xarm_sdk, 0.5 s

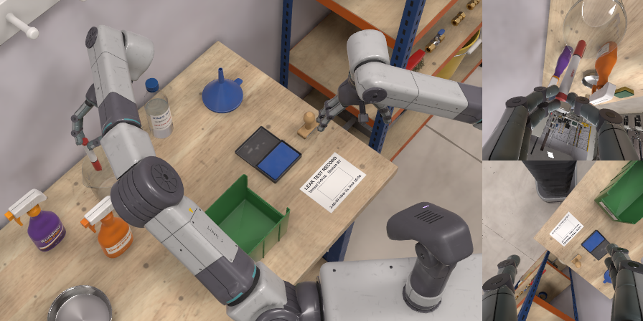R 487 53 1205, 0 0 -100, 0 100 0, 126, tips 0 -75 146, 12 74 147, -12 74 147. L 488 651 1184, -48 54 -69, -50 -82 -30, 9, tips 0 14 145, 12 -14 147, -12 -10 146. Camera -355 321 2529, 50 -1 -87, -5 -100 -2
right.set_servo_cartesian([487.2, 53.1, 1205.4, -179.9, -0.1, -180.0])
right.set_gripper_position(850)
right.move_thumb(0.0, -74.9, 145.6)
right.move_index(11.5, 73.6, 146.7)
right.move_middle(-11.5, 73.6, 146.7)
left.set_servo_cartesian([488.2, 650.9, 1184.5, -156.9, 41.1, -15.7])
left.set_gripper_position(59)
left.move_thumb(0.0, 14.2, 145.1)
left.move_index(11.5, -13.5, 146.8)
left.move_middle(-11.5, -9.9, 145.8)

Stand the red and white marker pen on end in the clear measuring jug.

right.set_servo_cartesian([487.4, 52.9, 1205.3, -179.9, -0.1, -180.0])
left.set_servo_cartesian([488.2, 651.2, 1086.9, -155.9, 41.4, -15.0])
left.set_gripper_position(0)
left.move_thumb(0.0, 12.0, 143.8)
left.move_index(11.5, -10.3, 145.6)
left.move_middle(-11.5, -10.6, 145.8)
